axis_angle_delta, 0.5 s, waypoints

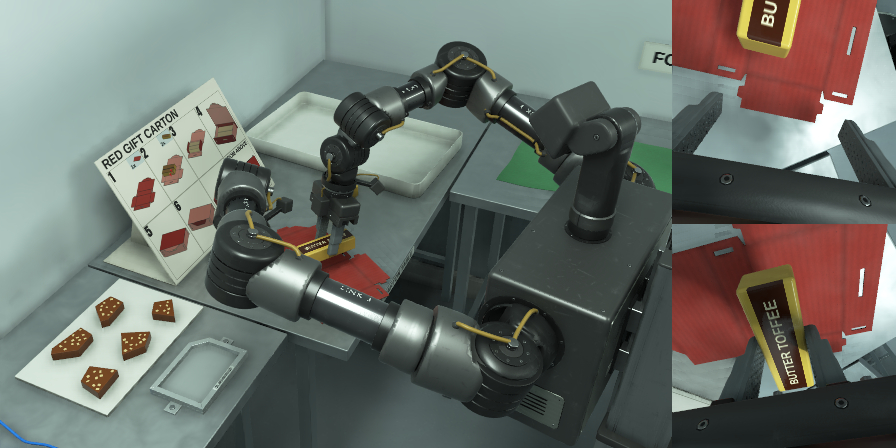R 552 -17 89, 9 19 -98, -92 40 0, 38. L 573 100 71, -17 -37 -91, -91 40 0, 110. Base. Camera -154 959 1023, 46 -66 -59, -82 -57 -1

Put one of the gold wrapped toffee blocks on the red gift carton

right position: 0.0 0.0 -3.5; gripper: 2.8
left position: 0.0 0.0 0.0; rotation: 0.37 -0.13 -0.92 0.1
base: 0.0 0.0 0.0
